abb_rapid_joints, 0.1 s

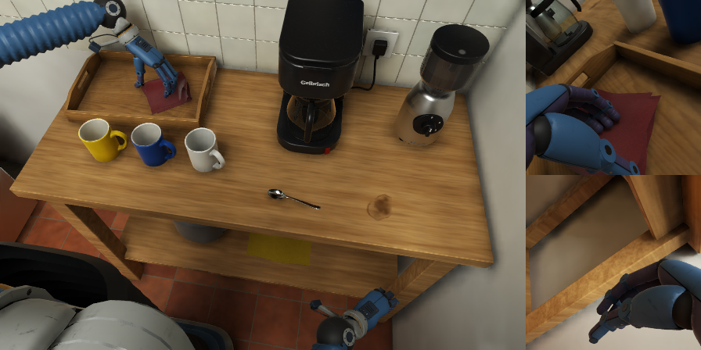R joints -35 12 22 111 -30 -36 54, 320 -634 615, 21 -37 -91, 70 -59 40, 15, tips 15 27 144, 23 56 142, 6 56 142, -11 57 138. L joints 69 28 -79 68 108 -75 -63, 791 106 878, -14 7 -99, 15 99 4, 86, tips 15 10 141, 23 -92 142, 6 -91 142, -10 -93 137. Torso joints 473. Camera 29 -385 1667, 53 11 -84, 17 -99 -2
T_ROB_R: MoveAbsJ [-35.0,11.7,21.9,110.9,-30.3,-36.3,54.2], vmax, fine, tool0;
T_ROB_R: g_MoveTo 14.7;
T_ROB_R: Set_thumb [15.1,26.6,144.3];
T_ROB_R: Set_index [22.8,56.5,142.4];
T_ROB_R: Set_middle [6.0,56.2,142.4];
T_ROB_R: Set_ring [-10.6,57.0,137.6];
T_ROB_L: MoveAbsJ [69.5,28.2,-79.1,68.3,107.6,-74.6,-63.2], vmax, fine, tool0;
T_ROB_L: g_MoveTo 85.9;
T_ROB_L: Set_thumb [14.8,9.6,141.3];
T_ROB_L: Set_index [23.0,-91.7,142.3];
T_ROB_L: Set_middle [6.4,-90.7,142.2];
T_ROB_L: Set_ring [-10.1,-92.8,137.5];
Set_torso [473.1];

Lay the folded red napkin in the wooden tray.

T_ROB_R: g_MoveTo 14.8;
T_ROB_R: Set_thumb [15.2,26.5,144.3];
T_ROB_R: Set_index [22.8,56.6,142.4];
T_ROB_R: Set_middle [6.0,56.4,142.5];
T_ROB_L: MoveAbsJ [69.5,28.3,-79.4,68.2,107.3,-74.8,-63.1], vmax, fine, tool0;
T_ROB_L: g_MoveTo 84.8;
T_ROB_L: Set_thumb [14.9,8.7,141.4];
T_ROB_L: Set_index [23.0,-91.3,142.2];
T_ROB_L: Set_middle [5.3,-88.3,142.2];
T_ROB_L: Set_ring [-10.1,-92.9,137.5];
